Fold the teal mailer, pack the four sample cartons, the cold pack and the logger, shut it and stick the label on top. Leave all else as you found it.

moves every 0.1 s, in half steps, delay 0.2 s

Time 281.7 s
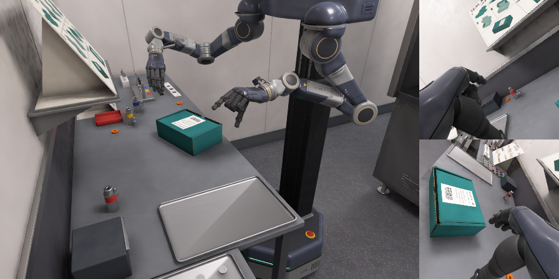C530 R446602540500599484519484403091t515493624i521598626m504600626r488600622l472597606e490585617 L511599456438571467562571533072t515512623i515394624m507457574r490460566l479461560e632611484

R515504463509470509500i500490500m500488501r500489500l500488502
R518506462510470507500t500503498i500489500m500488500r500489500l500487501e469476468
R521506459508472506500t500510500i500489500m500488500r500489500l500492500e471478467
R528510454506478505500t500512500i500489499m500489499r500489500e477490465
R539514445505486504500t500512500i500495500m500495500r500495500l500496500e483500466
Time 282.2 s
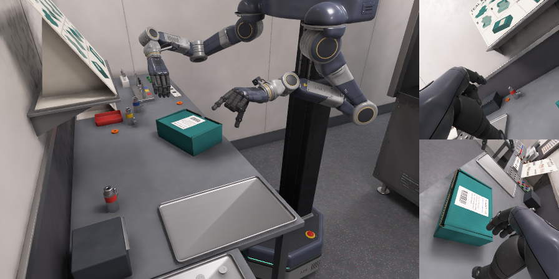C530 R450604529496600493547496412062t515505624i521582626m504581626r488583622l472580609e481579608 L511599456438571467562571533072t515512623i515394624m507457574r490460566l479461560e632611484

R549518437503492504500t500505500m500499500r500495500e488508468
R556522431t501507499i500495499m500497499e494516466
R559526430t500502500i500497500m500498500e496520465
R557532434t500504500e496518465
R554540437t501514497i500493499m500496499
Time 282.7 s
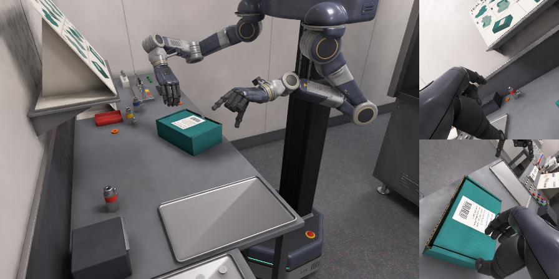C530 R462610512494600496555500417039t515519624i521573625m504573625r488573622l472575609e478582599 L511599456438571467562571533072t515512623i515394624m507457574r490460566l479461560e632611484

R549544443t500503500i500498500m500499500
R530528468t500499500i500501500m500501500
R512508493
Rt500496501
hold
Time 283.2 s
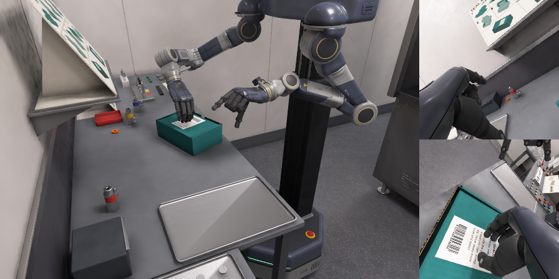C530 R473619499494600497555500417032t515524624i521570625m504571625r488573622l472575609e478587592 L511599455438571467562571534072t515512623i515394624m507457574r490460566l479461560e632611484

R500498500
hold
hold
hold
hold
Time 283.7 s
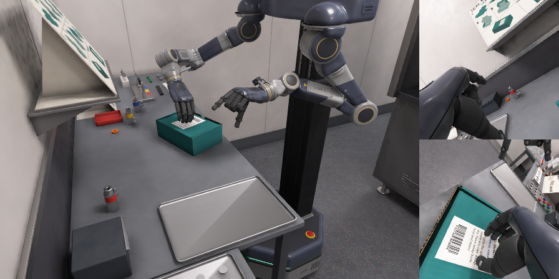C530 R473619499494600496555500417036t515521624i521572625m504572625r488573622l472575609e478587592 L511599455438571467562571534072t515512623i515394624m507457574r490460566l479461560e632611484

R500508500
R501518498
R499522497
R497520496
R491514491500502500500
R483514485t499501500i500501501
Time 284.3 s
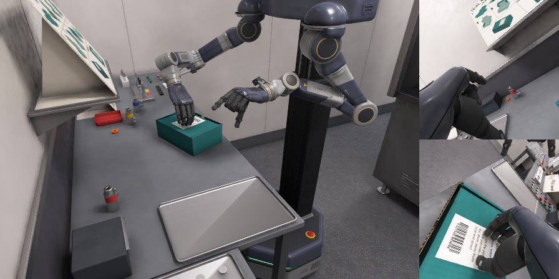C530 R473622498495600496555499417037t516520625i521571625m504572625r488573622l472575609e479588592 L511599456438571467562571534072t515512623i515394624m507457574r490460566l479461560e632611484

R478514481500500500500i500502501
R478514481t498502500
R476514480i500503501e492492483
R477508483t496502500i500504501
R480480495t496501500
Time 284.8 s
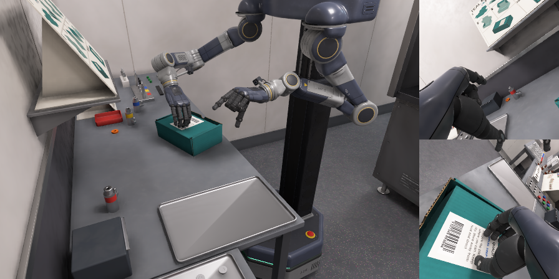C530 R469622494495600496555499416036t517521624i521570625m504572625r488573622l472575609e477586587 L511599456438571467562571533072t515512623i515394624m507457574r490460566l479461560e632611484

R483448512t497497499i499507500m500503500r500503500l500503500
R480436537t500496500i499503499
R472444560t501496500m500503500r500503500e496474538
R466456572498502499500t502495500i500502500m500504500r500504500l500503500e502480547
R460468576497506496500i500503500m500504500r500504500l500504500e509490551
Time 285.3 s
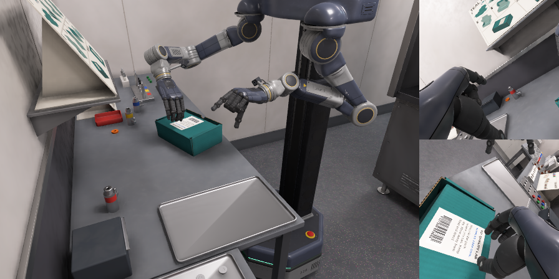C530 R462612498495600496555499416042t514519624i521576625m504575625r488575622l472578609e475580590 L511599455438571467562571534072t515512623i515394624m507457574r490460566l479461560e632611484

R455476578494514493500t501494500i500505500m500505500r500506500l500506500e516500551
R454482580493520492500t500496500i500503500l500504500e523506555
R455484583492524489500t500494500i500506500m500506500r500506500l500505500
R455484583492524489500t500497500i500503500m500503500r500503500l500502500
R456486581492524489500t500494500i500507500m500507500r500506500l501503500
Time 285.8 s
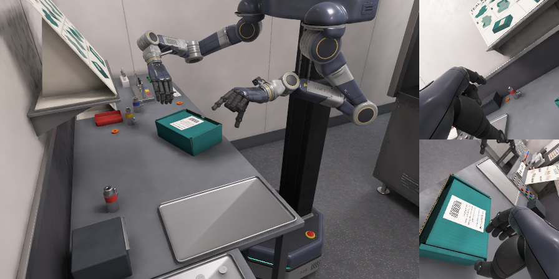C530 R450604520499600491544492410053t515513624i521581625m504581625r488582622l472584609e480581605 L511599456438571467562571534072t515512623i515394624m507457574r490460566l479461560e632611484

R458488575492524489500t500495500e521502536
R474492545m500504500
R493496514498504499500l499503499
hold
hold
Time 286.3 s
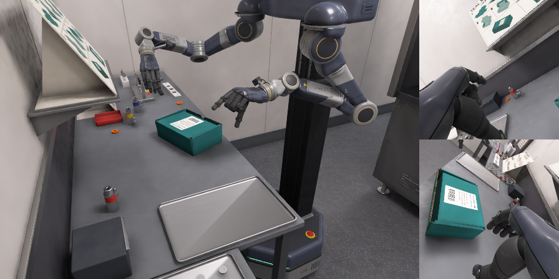C530 R440601537505598483526482405067t515506624i521588625m504588625r487588622l473588609e484582613 L511599456438571467562571533072t515512623i515394624m507457574r490460566l479461560e632611484

hold
R503498499
hold
hold
hold
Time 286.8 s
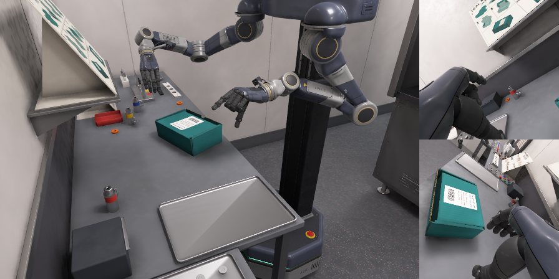C530 R441601537505598483526482405068t515505624i521588625m504588625r487588622l472591608e484582613 L511599456438571467562571533072t515512623i515394624m507457574r490460566l479461560e632611484

hold
hold
hold
hold
hold
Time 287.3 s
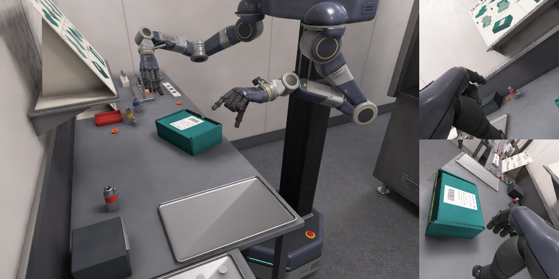C530 R441601537505598483526482405068t515505624i521588625m504588625r487588622l472591608e484582613 L511599456438571467562571533072t515512623i515394624m507457574r490460566l479461560e632611484

hold
hold
hold
hold
hold
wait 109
done
